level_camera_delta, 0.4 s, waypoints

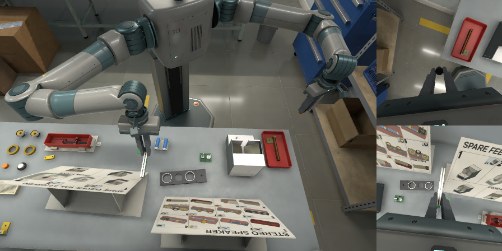R -164 695 297, -1 97 -26, -100 0 4, 12. L 539 749 536, 0 100 0, -91 0 -42, 24. Base. Camera 919, 0 86 51, 100 0 0

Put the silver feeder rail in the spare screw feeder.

R669508554500499499488 L483503460500520500491 B500500500
